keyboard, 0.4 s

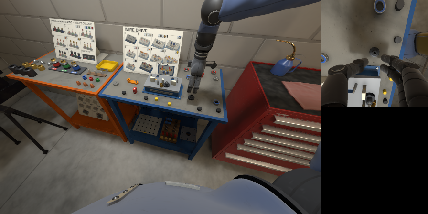R 181 449 516, -2 100 -5, -24 -5 -97, 32, tips 0 -28 177, 15 27 178, -15 26 178. Base. Camera 535, 0 77 63, 100 0 0

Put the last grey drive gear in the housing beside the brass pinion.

> d7 f21 s2 e1 B 0 0 -0.1
